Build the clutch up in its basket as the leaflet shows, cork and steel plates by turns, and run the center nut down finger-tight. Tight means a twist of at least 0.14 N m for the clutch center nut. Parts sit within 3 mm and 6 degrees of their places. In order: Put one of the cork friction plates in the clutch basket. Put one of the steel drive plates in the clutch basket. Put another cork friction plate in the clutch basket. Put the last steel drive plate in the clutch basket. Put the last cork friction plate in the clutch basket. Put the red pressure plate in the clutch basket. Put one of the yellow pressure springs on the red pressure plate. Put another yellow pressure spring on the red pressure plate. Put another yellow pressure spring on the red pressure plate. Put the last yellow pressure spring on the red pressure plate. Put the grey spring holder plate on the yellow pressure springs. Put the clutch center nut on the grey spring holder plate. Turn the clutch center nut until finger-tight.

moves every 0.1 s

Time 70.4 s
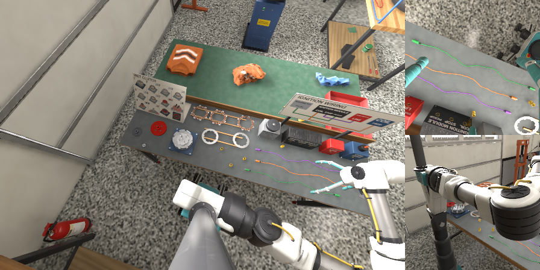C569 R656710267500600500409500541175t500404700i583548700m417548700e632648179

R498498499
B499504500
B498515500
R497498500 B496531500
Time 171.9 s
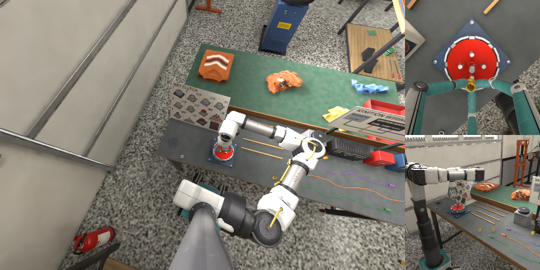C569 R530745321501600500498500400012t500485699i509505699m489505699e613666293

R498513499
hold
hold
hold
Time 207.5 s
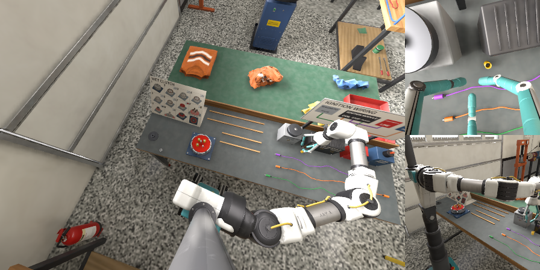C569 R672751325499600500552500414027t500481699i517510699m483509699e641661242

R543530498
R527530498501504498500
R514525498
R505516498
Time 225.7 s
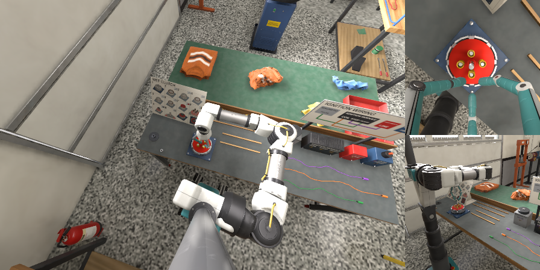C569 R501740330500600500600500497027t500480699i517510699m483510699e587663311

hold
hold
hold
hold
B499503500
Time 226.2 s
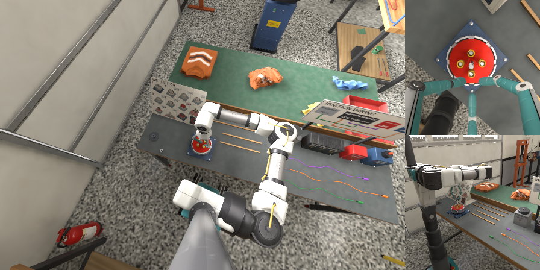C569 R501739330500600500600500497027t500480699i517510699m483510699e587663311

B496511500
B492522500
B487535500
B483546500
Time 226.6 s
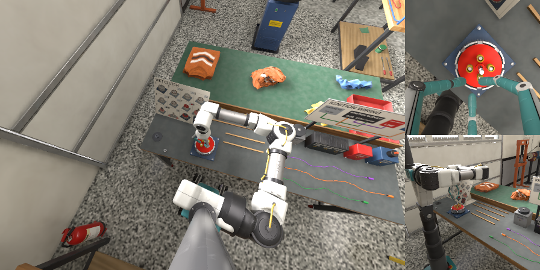C569 R497739332500600500600500497027t500480699i517510699m483510699e583663313

R492500501 B479555500
B477560500
B476562500
B476563500
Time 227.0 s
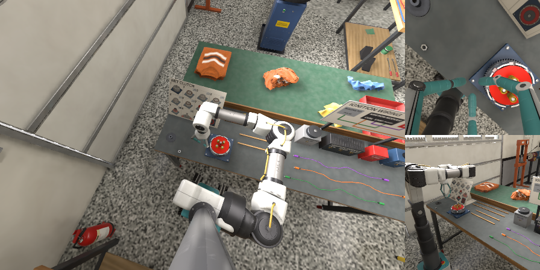C569 R499739331501600500600499497027t500480699i517510699m483510699e588663312

B476561500
B478557500
B481550500
B484543500
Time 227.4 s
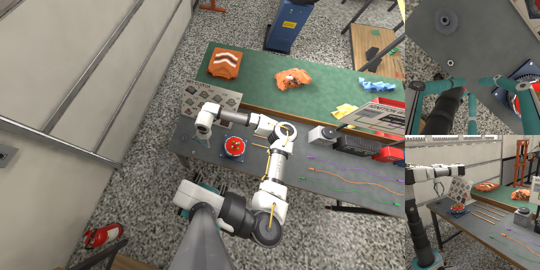C569 R502739330501600500600499497027t500480699i517510699m483510699e591663310

B488532500
B492520500
B497508501
hold
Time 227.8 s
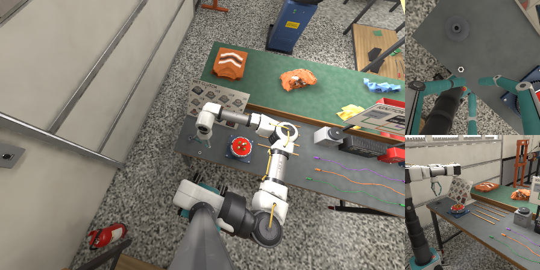C569 R504739329501600500600499497027t500480699i517510699m483510699e592663309

hold
hold
hold
hold
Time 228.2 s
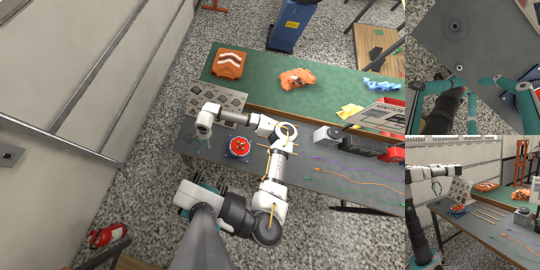C569 R501739330500600500600500497027t500480699i517510699m483510699e587663311

hold
hold
hold
hold
R496502502
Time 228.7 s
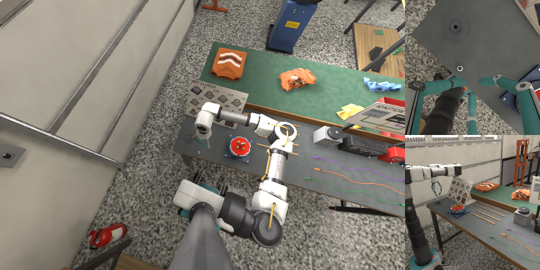C569 R501739330500600500600500497027t500480699i517510699m483510699e587663311

R492506505
R486512509500497500500
R481517514500493500500
R474524519500487500500
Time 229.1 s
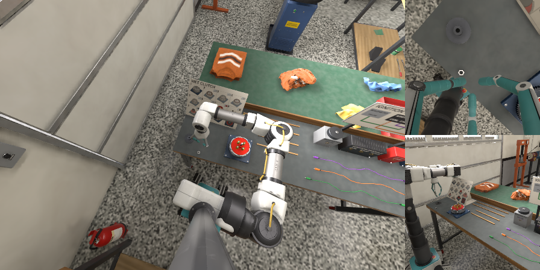C569 R497742333500600500600500501027t500480699i517510699m483510699e584664312

R469529525500483500500
R464534528500480500500
R462536531501478500500
R461537531501477500500
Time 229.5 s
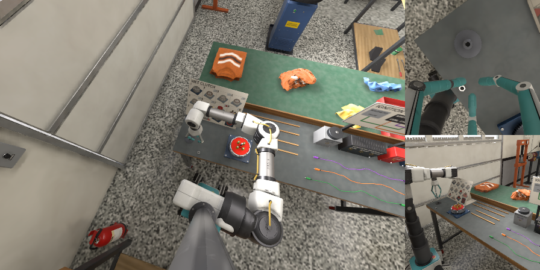C569 R487753342501600499598500521027t500480699i517510699m483510699e573669315

R462536531501478501500
R465533527501481501500
R470529524501485501500
R476523518501490500500
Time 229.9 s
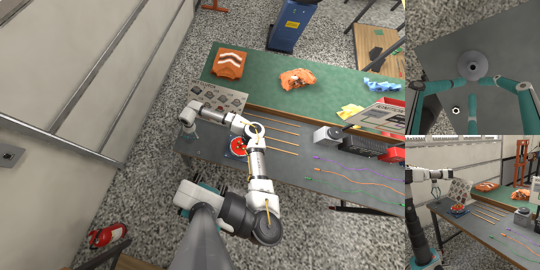C569 R478763350500600499592500540027t500480699i517510699m483510699e559675317

R482516513
R488509508
hold
hold
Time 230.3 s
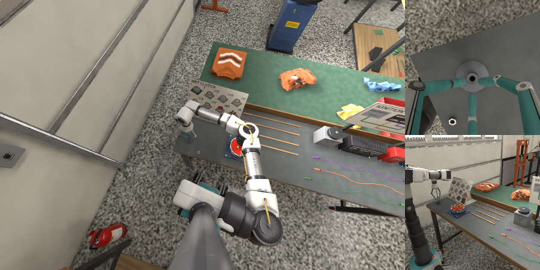C569 R474766353500600500590500543027t500480699i517510699m483510699e553677317

hold
hold
R500504499t500496500i504502500m497502500
R500509499t500494500i506503500m495504500
R500517498
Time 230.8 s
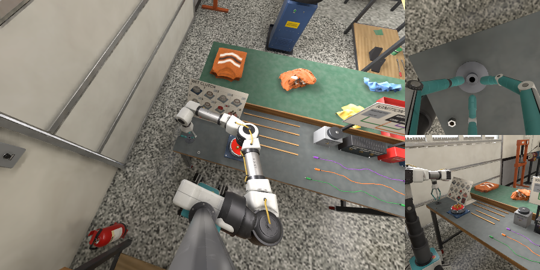C569 R474768353500600500590500543036t500475699i521512699m479512699e553677316

R499522498
R499524498
R499523498
R499518499501500501500
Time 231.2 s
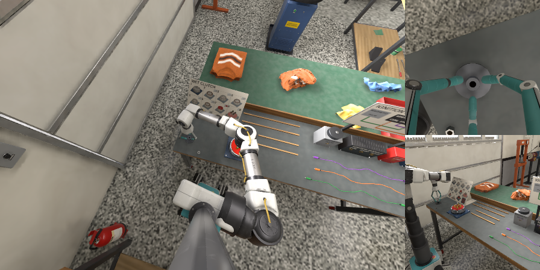C569 R474775353500600500590500543039t500474699i523513699m478514699e552681316

R499513499
hold
R500503499
hold
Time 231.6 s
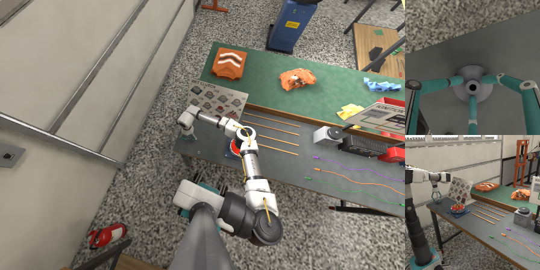C569 R474778353500600500590500543039t500474699i523513699m478514699e552683315

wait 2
Rt500502500i498499500m501499500
Rt500504500i496498500m503498500
Rt500504500
Rt500504500i496498500m503498500
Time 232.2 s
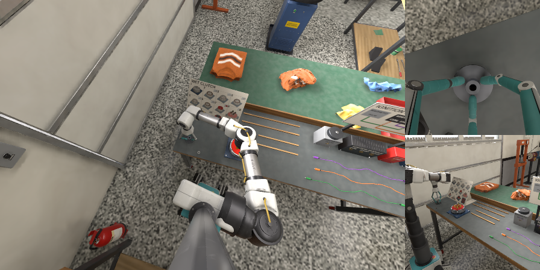C569 R474778353499600501590500543032t500477699i519511699m480512699e552683315

Rt500504500i496498500m503498500
Rt500504500
Rt500504500i496498500m503498500
Rt500504500i501500500m503498501
Rt500499500
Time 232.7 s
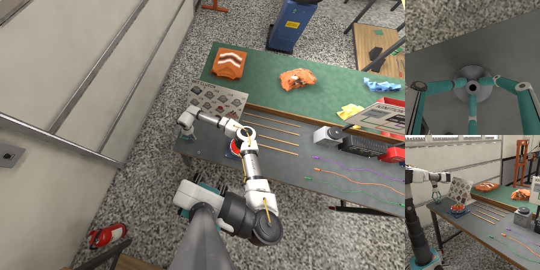C569 R474778353499600501590500543025t500482700i517510700m483510700e552683315

Rt500504499i494497498m504498499
Rt500510496i486492495m512493495
Rt500514495i483490494m515491493
hold
Rt500511497
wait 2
R500494499
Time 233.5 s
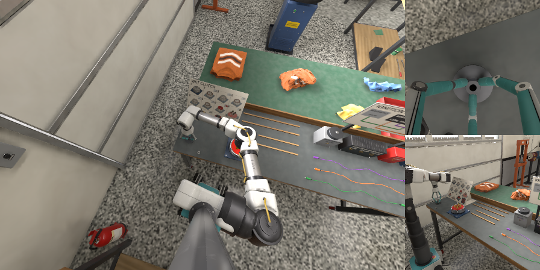C569 R474778353500600501590500543022t500484699i516509699m485509699e552683315

R503489499
R509481497500498500500
R518475495500496500500
R531471492500492500500
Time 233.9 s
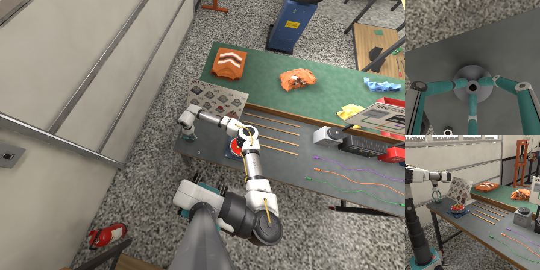C569 R475775352499600501590500544022t500483699i516509699m485509699e555680315

R544469490500490499500t500513496i483489494m516490494
R555468487499488499500t500515495i480488493m518489493
R562469485499487499500t500517494i478487491m520487491
R566471484499487500500
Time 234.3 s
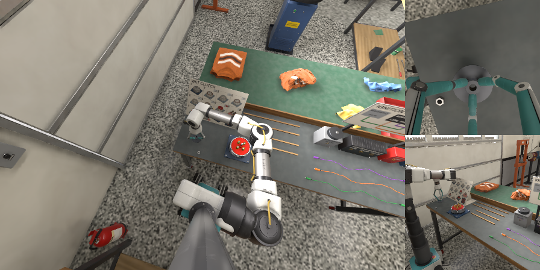C569 R491765349500600501584500554021t500484699i515509699m485509699e571674314

R568472483499487500500
R569473483499487500500
R569474483499487499500
R569474484500487499500
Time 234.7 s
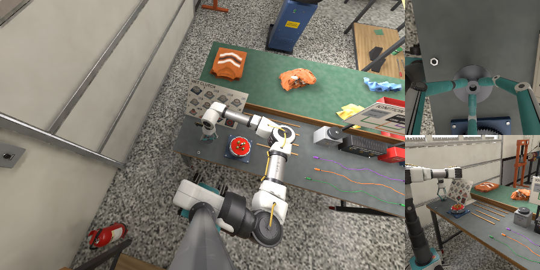C569 R511757344499600501576500565021t500484699i515509699m485509699e591668308

R568474483499487499500
R568474483499487499500
R568474483499487499500
R568475484499487499500
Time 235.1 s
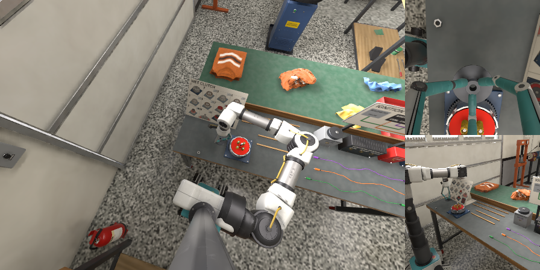C569 R532750340500600500566500575021t500484699i515509699m485509699e609662297

R568475484499488500500
R566478484500488500500
R563481485500488500500
R555488486500489499500
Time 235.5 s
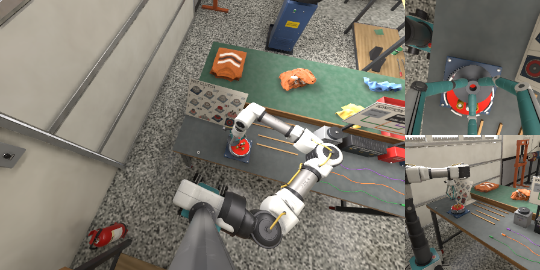C569 R550744336499600500557500582021t500484698i515509699m485509699e623658283

R546494488499491499500
R532501492499494499500t500516495i479486491m521488491
R519506495
R509506497
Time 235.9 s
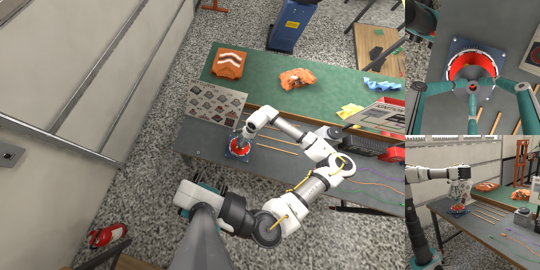C569 R564743333500600500549500587021t500484699i515509699m485509699e629657274

hold
hold
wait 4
R498498500
R497498500
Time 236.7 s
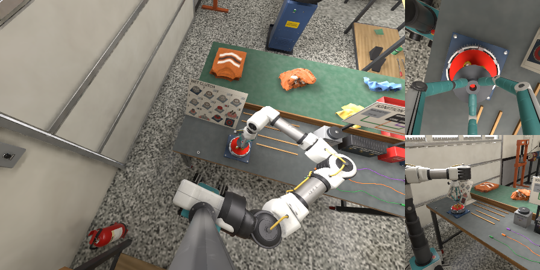C569 R565744332500600500549500587021t500484699i516508699m485509699e630658273

hold
hold
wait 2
R499499499
R498500499501500500500
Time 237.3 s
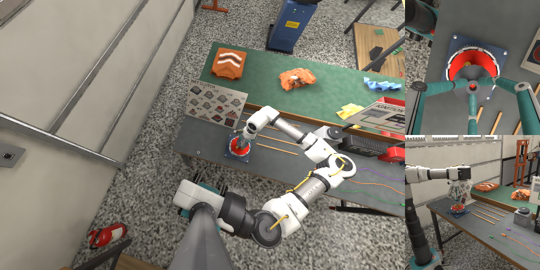C569 R565744332500600500549500587021t500484699i516508699m485509699e630658274

R498502499
R498504499
R498505499
R498506499
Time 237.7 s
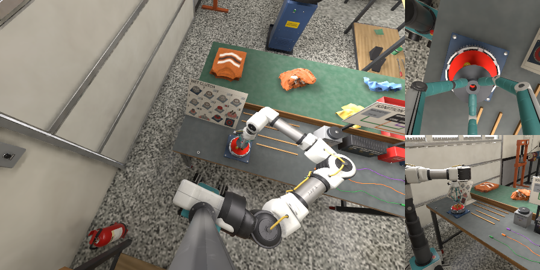C569 R565745332500600500549500587021t500484699i516508699m485509699e630658273

R499506499
R499506499i478487490m520486491
R499506500
R499506500
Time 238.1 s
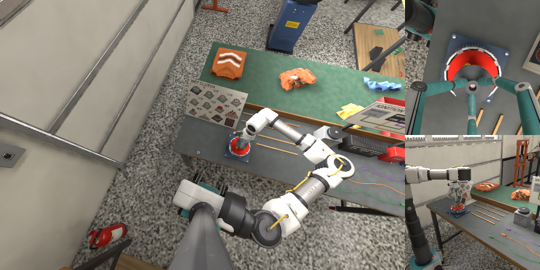C569 R565748332500600500549500587021t500484699i515509699m484508699e630660273

R498506500
R498506499
R498506499
R499506499i479486491m522488491
